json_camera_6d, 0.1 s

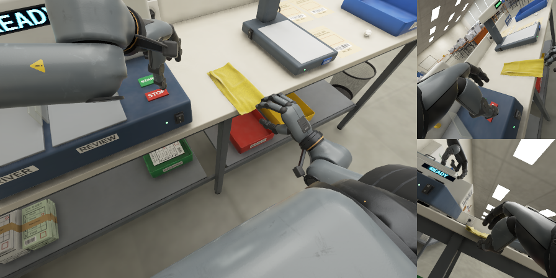R 162 -76 611, -63 -27 73, -22 -84 -50, 35, tips 17 20 124, 26 71 125, 6 72 125, -15 74 121. L -88 -152 445, 4 41 91, -21 89 -39, 64, tips 17 -7 123, 27 -87 125, 6 -87 125, -13 -40 67. Head -28 56. Camera 1274, 0 -56 -83
{"right": {"position": [0.162, -0.076, 0.611], "rotation": [-0.743, 0.474, -0.472, -0.218, -0.839, -0.499], "gripper": 0.035, "thumb": [0.017, 0.020, 0.124], "index": [0.026, 0.071, 0.125], "middle": [0.006, 0.072, 0.125], "ring": [-0.015, 0.074, 0.121]}, "left": {"position": [-0.088, -0.152, 0.445], "rotation": [0.976, 0.176, -0.127, -0.212, 0.894, -0.394], "gripper": 0.064, "thumb": [0.017, -0.007, 0.123], "index": [0.027, -0.087, 0.125], "middle": [0.006, -0.087, 0.125], "ring": [-0.013, -0.040, 0.067]}, "head": [-0.489, 0.976]}

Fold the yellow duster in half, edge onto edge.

{"right": {"position": [0.161, -0.076, 0.612], "rotation": [-0.743, 0.473, -0.473, -0.219, -0.840, -0.496], "gripper": 0.033, "thumb": [0.017, 0.022, 0.124], "index": [0.026, 0.069, 0.125], "middle": [0.006, 0.070, 0.125], "ring": [-0.015, 0.072, 0.121]}, "left": {"position": [-0.088, -0.152, 0.445], "rotation": [0.976, 0.175, -0.127, -0.212, 0.894, -0.394], "gripper": 0.064, "thumb": [0.017, -0.006, 0.124], "index": [0.028, -0.087, 0.125], "middle": [0.006, -0.087, 0.125], "ring": [-0.013, -0.041, 0.066]}, "head": [-0.487, 0.975]}
